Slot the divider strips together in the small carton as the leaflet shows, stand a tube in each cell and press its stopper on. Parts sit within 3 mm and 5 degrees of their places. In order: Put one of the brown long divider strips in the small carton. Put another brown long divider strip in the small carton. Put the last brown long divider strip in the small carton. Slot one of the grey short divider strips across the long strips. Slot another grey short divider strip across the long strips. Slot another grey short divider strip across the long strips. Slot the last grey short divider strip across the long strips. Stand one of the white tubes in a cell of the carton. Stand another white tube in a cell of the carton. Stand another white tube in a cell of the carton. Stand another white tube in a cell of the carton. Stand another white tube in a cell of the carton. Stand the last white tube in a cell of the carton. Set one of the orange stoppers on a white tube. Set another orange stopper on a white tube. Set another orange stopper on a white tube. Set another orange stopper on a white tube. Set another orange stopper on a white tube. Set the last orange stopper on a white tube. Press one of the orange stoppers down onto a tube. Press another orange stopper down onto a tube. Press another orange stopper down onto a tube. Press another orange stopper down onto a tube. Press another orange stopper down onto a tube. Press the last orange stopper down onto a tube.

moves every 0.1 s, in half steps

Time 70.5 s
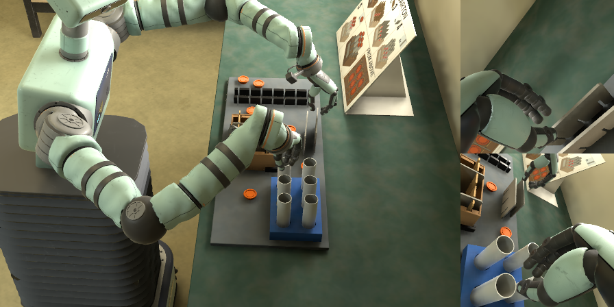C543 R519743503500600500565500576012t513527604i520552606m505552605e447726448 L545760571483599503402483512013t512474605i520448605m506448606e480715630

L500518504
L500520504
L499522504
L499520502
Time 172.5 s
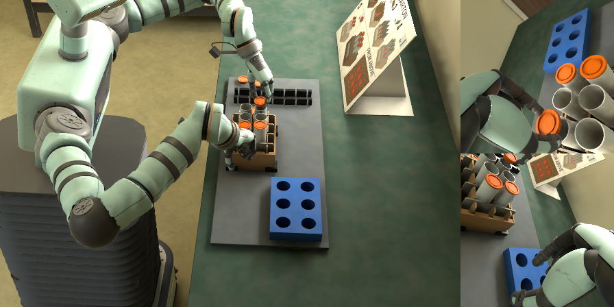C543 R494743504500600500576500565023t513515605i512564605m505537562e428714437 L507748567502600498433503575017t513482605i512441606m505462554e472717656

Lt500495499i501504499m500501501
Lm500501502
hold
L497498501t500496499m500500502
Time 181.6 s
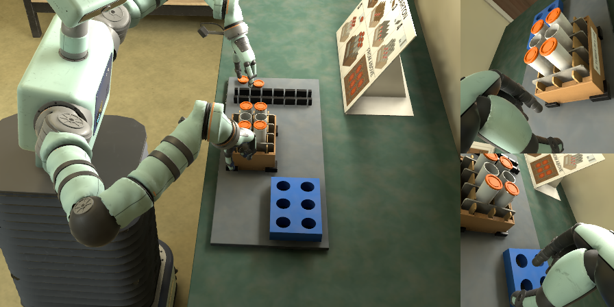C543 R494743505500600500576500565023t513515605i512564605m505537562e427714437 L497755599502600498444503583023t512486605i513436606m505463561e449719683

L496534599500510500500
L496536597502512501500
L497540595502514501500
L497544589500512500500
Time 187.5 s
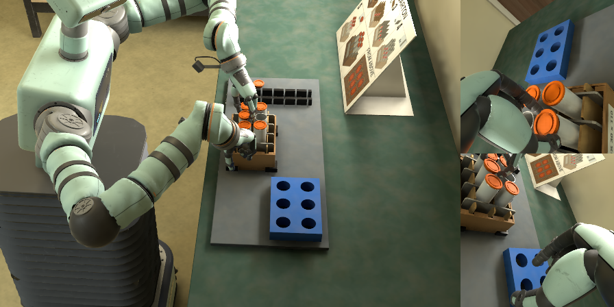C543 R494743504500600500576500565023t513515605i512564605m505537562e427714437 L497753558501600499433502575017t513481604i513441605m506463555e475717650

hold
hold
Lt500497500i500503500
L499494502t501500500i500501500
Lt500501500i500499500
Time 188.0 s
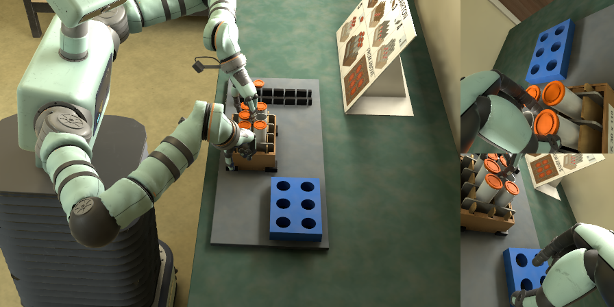C543 R494743504500600500576500565023t513515605i512564605m505537562e427714437 L497752558501600499433502574018t513482604i512440605m506463555e475717649

L497494503t500502500i500498500
L497482503
L499468508
L503468536500496500500i500499500m500500502
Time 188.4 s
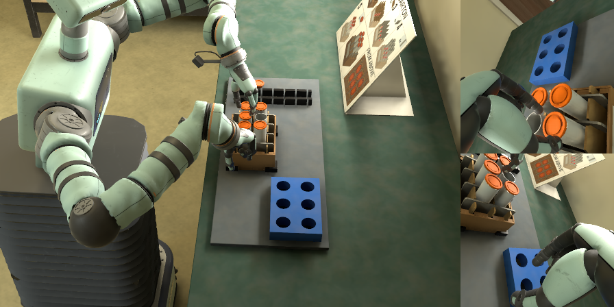C543 R494743504500600500576500565023t513515605i512564605m505537562e427714437 L497748559501600499433502574020t513484604i512438605m506463555e475715650

L508478568500492500500t500501500i500498500m500500504
L510498590500490500500m500500505
L511516599500490500500m500500505
L513524599500490500500t500501500
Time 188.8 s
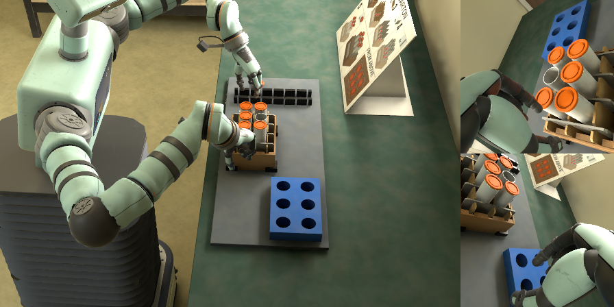C543 R494743504500600500576500565023t513515605i512564605m505537562e427714437 L500749579502600498428503569022t513484604i512437605m506463561e466715665

L515524598500492500500
L515524598500492500500
L513524599500490500500
L513524599502490501500
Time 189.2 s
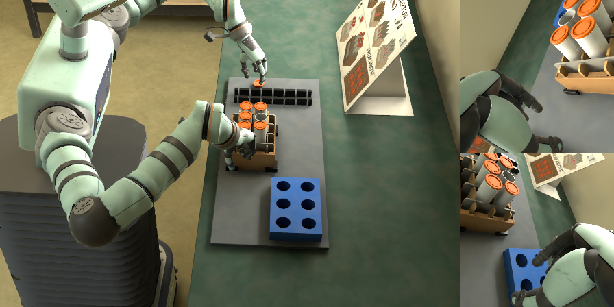C543 R494743504500600500576500565023t513515605i512564605m505537562e427714437 L504755601502600498423503564022t513485604i512436605m506463562e452717681

L513524599502490501500
L513526598500490500500
L513530593501490498500
L509548575500490500500
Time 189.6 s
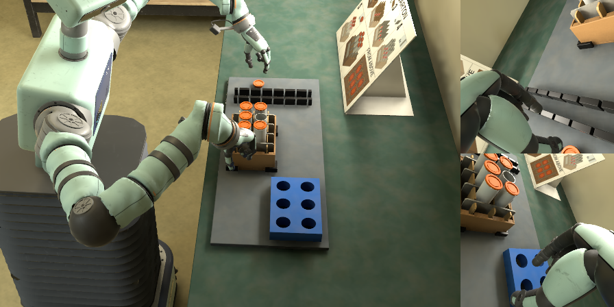C543 R494742505500600500576500565023t513515605i512564605m505537562e427714437 L507763622503600498418503558023t513485604i512436605m506463562e438716690

L507562554502492501500
L504556529
L499538508500498500500
L498518499
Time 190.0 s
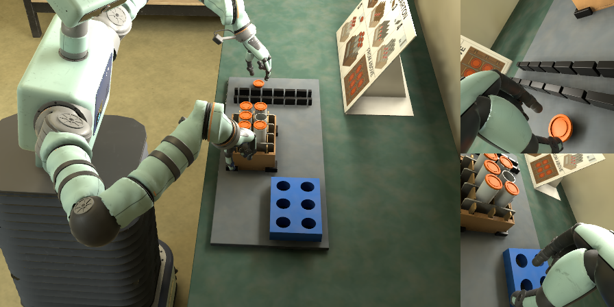C543 R494743505500600499576500565023t513515605i512564605m505537562e428714437 L508774627502600498417503555023t513485604i512436605m506463562e435718691

hold
hold
hold
hold
L497506497t500503500i500497500
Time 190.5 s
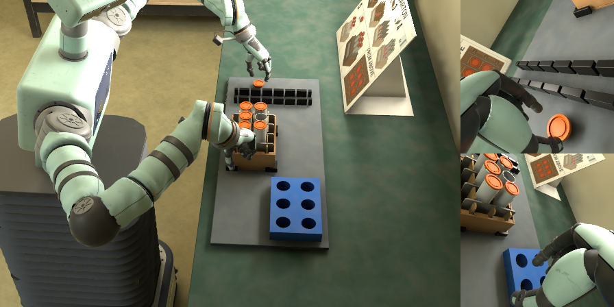C543 R494743505500600499576500565023t513515605i512564605m505537562e428714437 L508774627502600498417503555023t513485604i512436605m506463562e435719691

L497516497501498498500
L496520499
L496518499
L498510499
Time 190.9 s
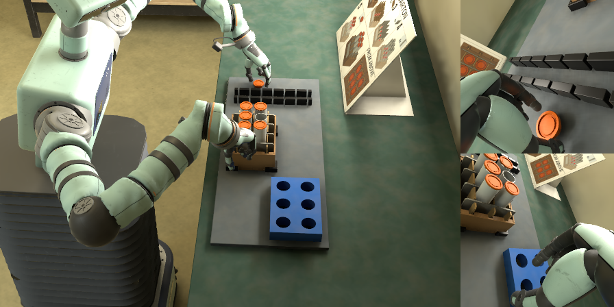C543 R494743505500600499576500565023t513515605i512564605m505537562e428714437 L508779627503600499416503555027t513488604i512434605m506463562e436721691

hold
L497498501
hold
Lt500497500i500503500
Lt500494500i500505500
Li500505500
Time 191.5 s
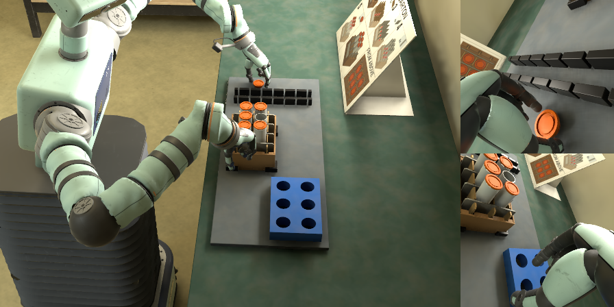C543 R494743505500600499576500565023t513515605i512564605m505537562e428714437 L508779627503600499416503555023t513485604i512436605m506463562e436721691

Lt500496500i500505500
Lt500496500i500505500
Li500506500
Lt500499500i500503500
Lt500495499i501506498m500500499
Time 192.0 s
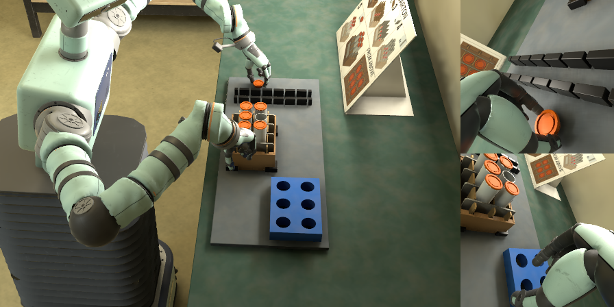C543 R494743505500600499576500565023t513515605i512564605m505537562e428714437 L508779627503600499416503555018t513482605i512440606m506463562e436721691

L498494499t500494499i501506498m500500497
L498482499t501491498i501508498
L497464497500502500500m500500497
L497442481m500500497
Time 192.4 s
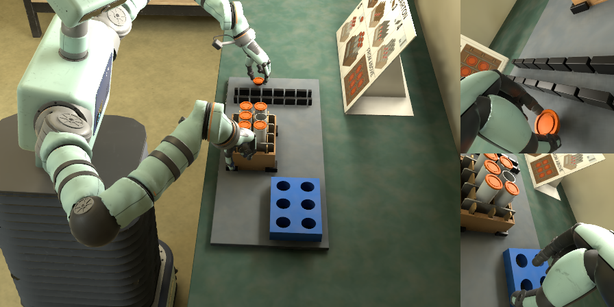C543 R494743505500600499576500565023t513515605i512564605m505537562e428714437 L508777627503600499416503555017t513481604i513441605m506463559e435719691

L498426461500504500500t500493499
L499426437500508500500
L498436422500510500500m500500498
L498446413499512502500
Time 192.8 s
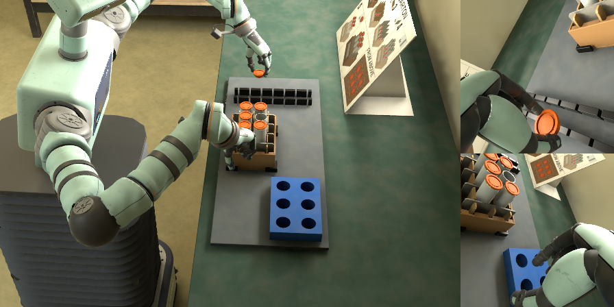C543 R494743505500600499576500565023t513515605i512564605m505537562e428714437 L508761614503600499419503559017t512481604i512441605m506463556e443718687

L495452408499512502500
L495460403500510500500
L497464404498510499500
L497466402498510499500
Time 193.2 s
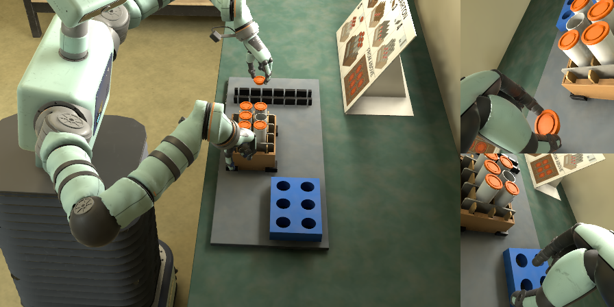C543 R494743505500600499576500565023t513515605i512564605m505537562e428714437 L507753595502600499424502565017t512482604i512441605m506463555e458718676

L496470402500510500500
L496472402500512500500
L497474402499512497500
L496482406499510497500
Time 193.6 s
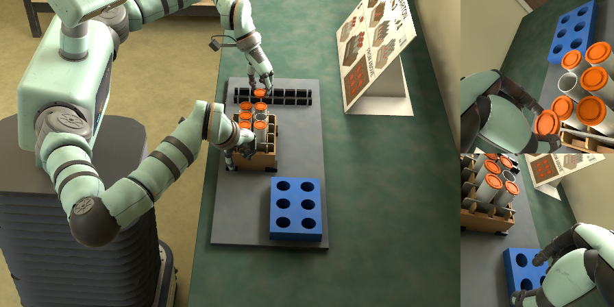C543 R494743504500600499576500565023t513515605i512564605m505537562e428714437 L507747573501600499430501571017t512482604i512441605m506463555e471716658

L495492414498508499500
L496508445
L497520480498502499500
L498516499
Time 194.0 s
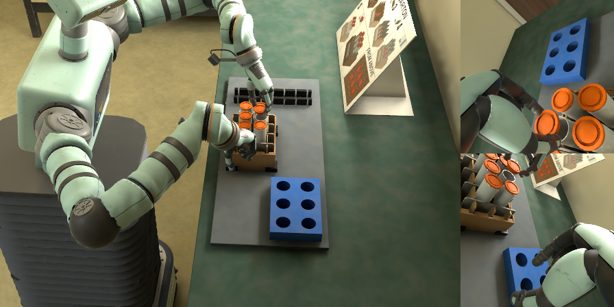C543 R494743504500600500576500565023t513515605i512564605m505537562e428714437 L506748557501600499434502575017t512482604i512441605m506463555e476717647

hold
hold
hold
L500500500501500498500
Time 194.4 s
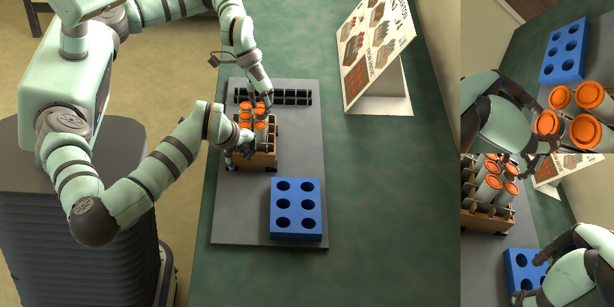C543 R494743504500600500576500565023t513515605i512564605m505537562e427714437 L506749557501600498434502575017t512482604i512441605m506463555e476718648

L503504499503500499500
L503508499
L498510499
L497510503
